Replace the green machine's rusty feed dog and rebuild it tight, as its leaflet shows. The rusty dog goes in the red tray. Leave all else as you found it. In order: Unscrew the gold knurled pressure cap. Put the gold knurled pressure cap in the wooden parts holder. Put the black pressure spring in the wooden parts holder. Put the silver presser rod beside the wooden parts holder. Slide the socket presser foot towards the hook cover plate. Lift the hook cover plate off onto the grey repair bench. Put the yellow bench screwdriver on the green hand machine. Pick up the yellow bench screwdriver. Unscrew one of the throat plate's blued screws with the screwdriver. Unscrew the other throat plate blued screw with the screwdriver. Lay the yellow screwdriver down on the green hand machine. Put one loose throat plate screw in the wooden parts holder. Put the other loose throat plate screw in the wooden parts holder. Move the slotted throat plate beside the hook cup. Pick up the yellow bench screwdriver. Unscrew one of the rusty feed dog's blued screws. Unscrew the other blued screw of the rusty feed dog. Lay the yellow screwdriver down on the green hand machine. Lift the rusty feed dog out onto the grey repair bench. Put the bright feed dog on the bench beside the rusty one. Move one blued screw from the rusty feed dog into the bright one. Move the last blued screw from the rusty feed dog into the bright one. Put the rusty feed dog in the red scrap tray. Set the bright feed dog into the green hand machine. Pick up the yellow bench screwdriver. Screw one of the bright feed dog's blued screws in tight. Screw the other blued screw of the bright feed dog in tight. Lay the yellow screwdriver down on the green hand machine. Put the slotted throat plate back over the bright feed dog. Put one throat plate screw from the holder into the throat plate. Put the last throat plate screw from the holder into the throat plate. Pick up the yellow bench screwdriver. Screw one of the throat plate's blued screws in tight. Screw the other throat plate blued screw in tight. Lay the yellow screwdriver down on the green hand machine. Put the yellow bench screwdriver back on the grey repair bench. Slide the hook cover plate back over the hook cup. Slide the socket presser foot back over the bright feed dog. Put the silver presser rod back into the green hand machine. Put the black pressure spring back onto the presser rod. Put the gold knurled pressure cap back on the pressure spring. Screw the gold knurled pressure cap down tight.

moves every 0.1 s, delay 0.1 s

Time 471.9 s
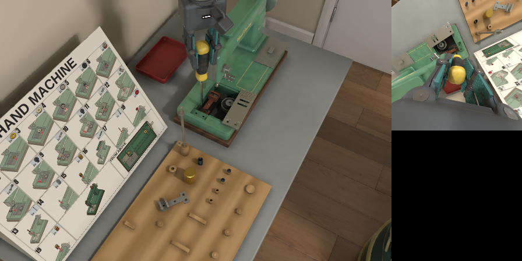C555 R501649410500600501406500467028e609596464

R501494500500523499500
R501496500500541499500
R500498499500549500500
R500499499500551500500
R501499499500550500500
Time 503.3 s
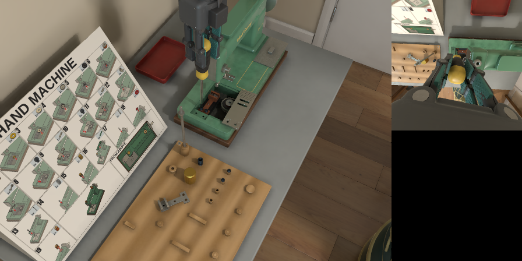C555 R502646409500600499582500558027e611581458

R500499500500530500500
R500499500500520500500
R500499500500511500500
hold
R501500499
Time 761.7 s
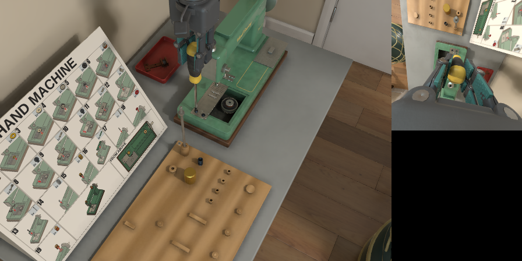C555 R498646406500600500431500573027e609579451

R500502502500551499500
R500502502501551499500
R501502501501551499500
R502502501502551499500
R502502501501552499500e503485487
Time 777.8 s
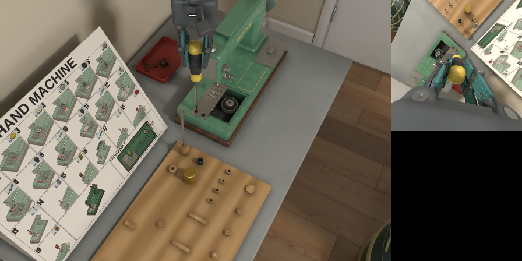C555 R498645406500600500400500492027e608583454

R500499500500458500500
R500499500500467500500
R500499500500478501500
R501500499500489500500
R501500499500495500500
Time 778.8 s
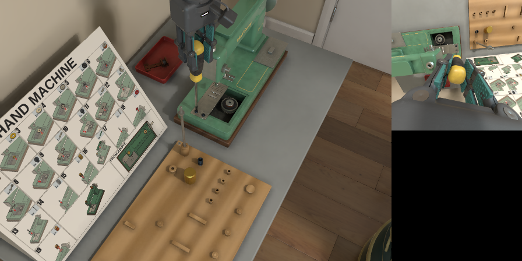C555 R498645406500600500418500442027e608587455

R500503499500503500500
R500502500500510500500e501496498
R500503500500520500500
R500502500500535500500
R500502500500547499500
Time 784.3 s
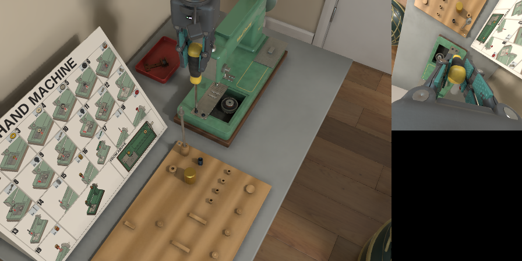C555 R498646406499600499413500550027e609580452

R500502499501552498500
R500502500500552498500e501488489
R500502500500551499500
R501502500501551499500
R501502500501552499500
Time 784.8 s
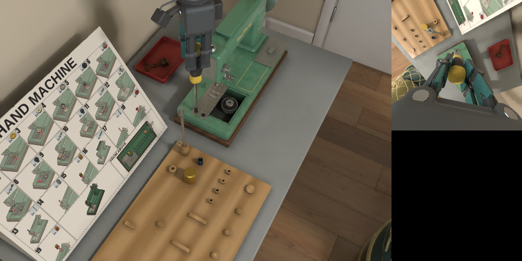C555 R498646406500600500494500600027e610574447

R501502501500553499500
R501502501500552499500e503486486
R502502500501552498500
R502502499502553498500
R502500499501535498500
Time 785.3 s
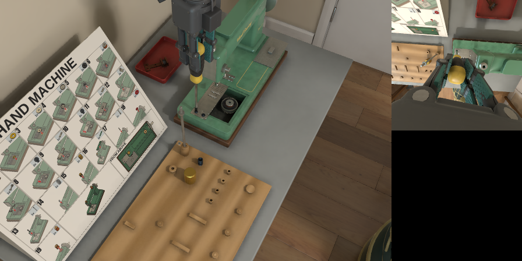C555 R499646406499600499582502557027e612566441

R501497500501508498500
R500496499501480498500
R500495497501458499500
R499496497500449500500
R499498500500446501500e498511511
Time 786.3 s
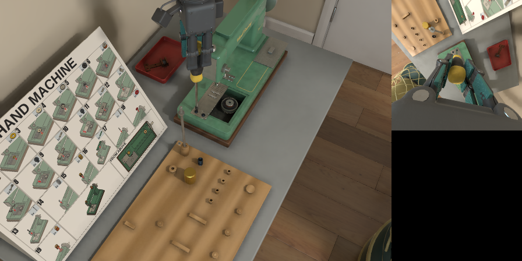C555 R499645406500600501453500589027e610576449

R500499500499449501500e498509508
R500500499500449501500
R500499499500449500500
R500500500500449500500
R500501500500449501500
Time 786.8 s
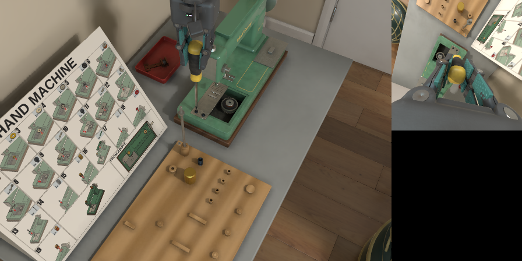C555 R498645406500600500401500510027e609582453

R500500499500450501500
R500499500500458500500
R500500500500469500500
R500499500500480500500
R500499500500489500500
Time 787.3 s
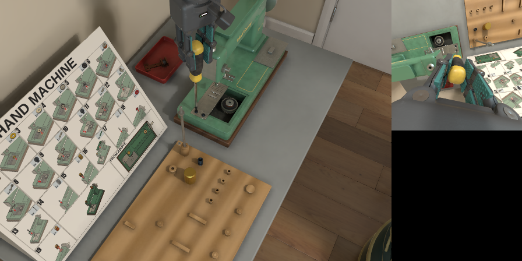C555 R498645406500600500418500443027e608587456

hold
R500500499500499500500
hold
hold
R501501499500502500500
R501503499500503500500
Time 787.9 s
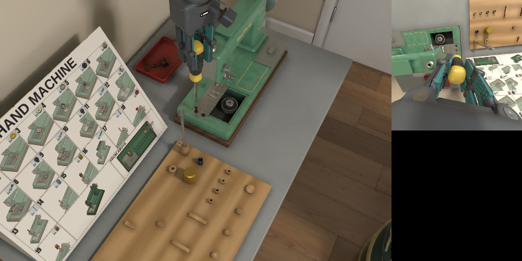C555 R498645406500600500420500440027e608587456

R501503499
R501502500500502500500
R500502500500510500500
R500503500500521500500e501491495
R500502499501535499500e503485491
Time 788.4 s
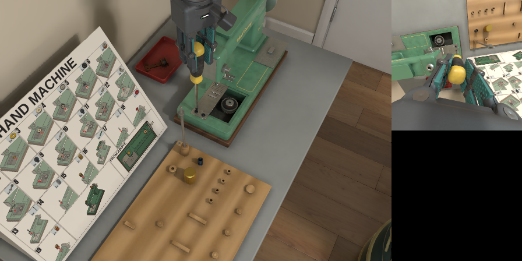C555 R499646406500600500412500452027e608586455

R500502499501546499500
R500502500500551499500
R500502500500552499500e502487491
R500502500500552499500
R500502499501552499500
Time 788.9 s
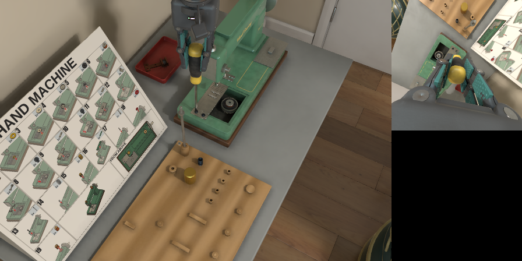C555 R498646406499600499408500540027e609578451

R500502500501552498500
R500502501500552498500
R500502501500552499500
R501502500501552499500e502486486
R501502500501552499500
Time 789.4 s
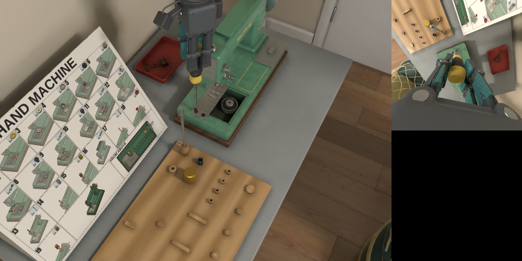C555 R498646406500600499485501599027e611572446

R501502500501552499500
R501502500501553498500
R501502500501553498500
R502502500501552498500e502486481
R502500500501534499500
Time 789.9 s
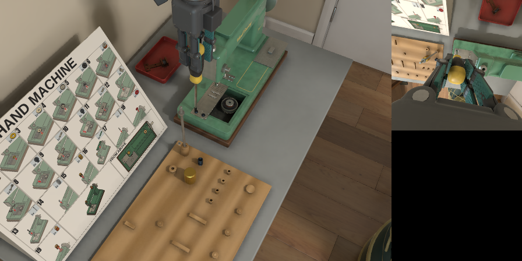C555 R499646407499600498576501565027e612565439

R501497500502508499500
R500496499501481498500
R500495498501459499500
R499497498500448500500
R499498499500446501500
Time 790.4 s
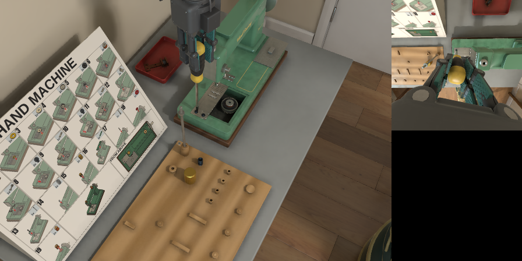C555 R499645406500600500559500580027e611568441

R500500500500447501500e498511512
R500499500500448500500
R500499500500448500500
R500500500500449500500
R500500500499449500500
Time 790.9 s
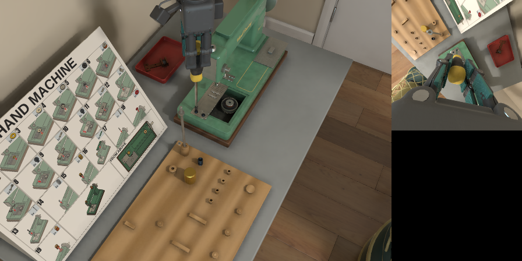C555 R499645406500600501472500596027e610573447

R500500500499448500500e498510508
R500500500500448501500
R500500500500448501500
R500500500500449500500
R500499500500449500500
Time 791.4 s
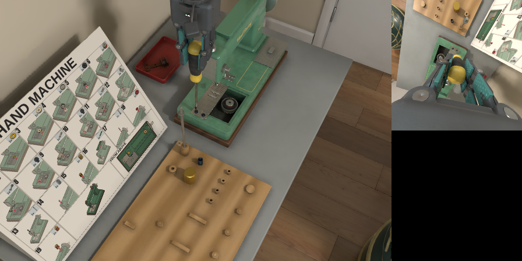C555 R498645406500600500402500519027e609581453

R500500499500451500500
R500499499500458501500
R500500500500469500500
R500500500500480500500
R500500500500489500500
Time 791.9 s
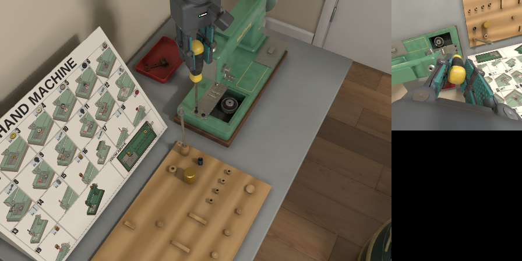C555 R498645406500600500416500445027e608586455

hold
hold
R500500499500502500500
R500502499500504500500
R500503500
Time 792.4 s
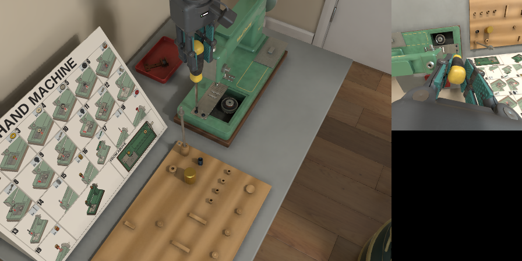C555 R498645406500600500419500441027e608586455

R500502500500503500500
R500502500500510500500
R500503500500520500500
R501503499500531500500e502491496
R501503499501541500500
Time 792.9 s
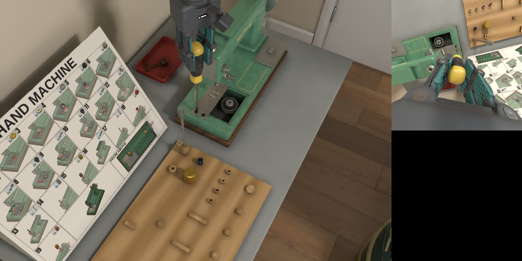C555 R498646406500600500407500463027e608584454

R500504499501544500500
R500504500500544499500
R500504500500545499500
R500504499501545499500
R500504499501545499500
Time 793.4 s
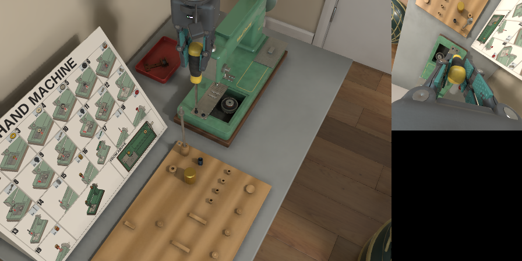C555 R499646406500600500410500544027e609579451

R500504500500545499500
R500504501500545499500e501489491
R500504500500545499500e501488489
R500504499501544499500
R500504499501545499500
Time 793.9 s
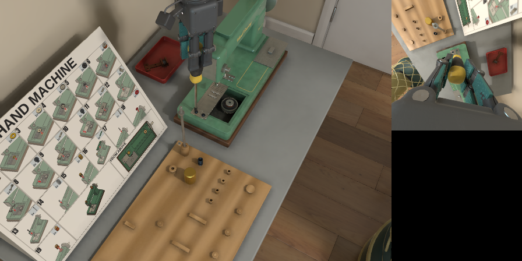C555 R499646406500600499476501597027e611573447

R500504500501545499500
R501504501500545499500
R501504500501545499500
R501504500501544498500e501489484
R501504500501544498500
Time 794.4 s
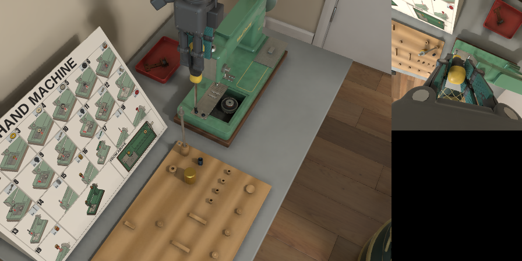C555 R499646406499600499558501582027e612567441

R502504500501542498500
R502504500501526498500
R501504500501509498500
hold
hold
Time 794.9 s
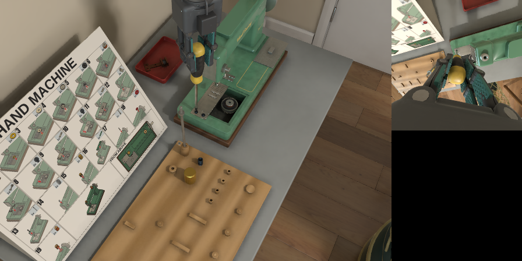C555 R499646406499600499589501545027e613564438

R501499500501496499500
R501496500501489499500
R500495499501472499500
R500495498501454500500
R500498498500447500500e497511511
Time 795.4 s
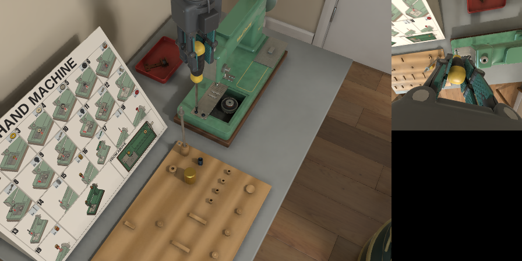C555 R499645406500600500570500571027e612567441

R500499499500447500500
R500500500500447501500
R500500501499447501500
R500500501499449500500
R499500500500449500500e497512508
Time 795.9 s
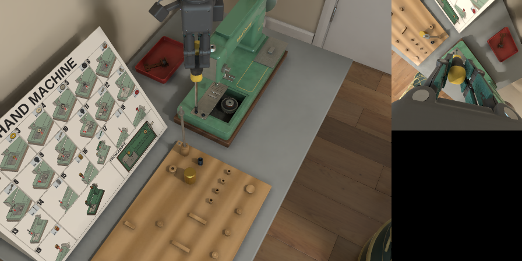C555 R499645406500600500476500597027e610574448

R500500499500448500500
R500500499500448501500
R500499501500449501500
R500500501500449500500
R499500500500448500500e498509504
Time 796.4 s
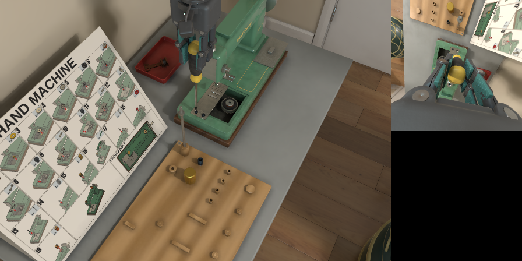C555 R499645406500600500406500533027e609581453

R499500499500448500500
R500499499500453501500
R500500500500462501500
R500500500500472500500
R500500499500483500500
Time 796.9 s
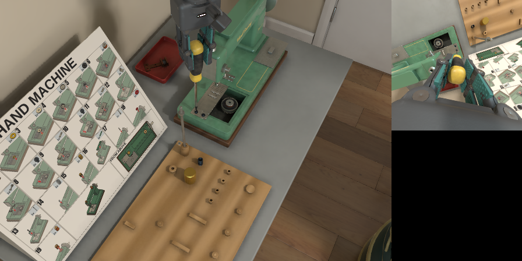C555 R498645406500600500413500450027e608585455

R500499500500491500500
hold
hold
R500500499
hold
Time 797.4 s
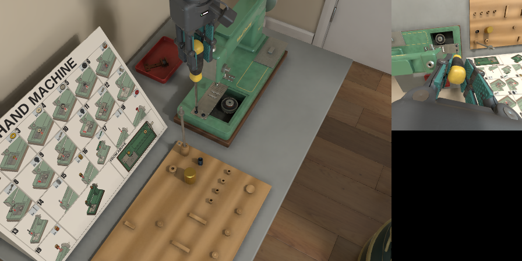C555 R498645406500600500420500440027e608586455

hold
R501501499500503500500
R501502499500505500500
R500502499500504500500
R500502500500503500500
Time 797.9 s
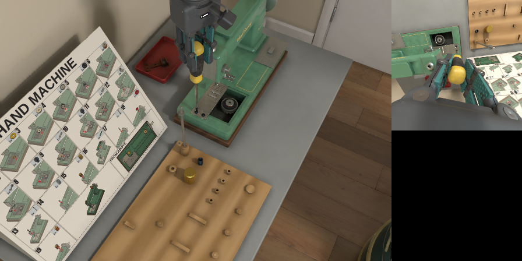C555 R498646406500600500417500444027e608586455

R500502500500510500500
R500503500501520500500
R500503500501531500500
R500504500500540499500
R500504500500544499500
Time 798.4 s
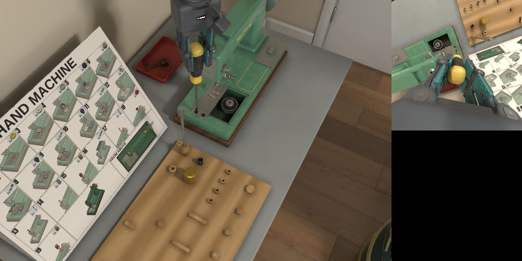C555 R498646406499600500402499479027e608584454

R500504500501545499500e502489492
R500504500501545499500e502488491
R500504500501545499500
R500504500500544499500
R500504500500545499500
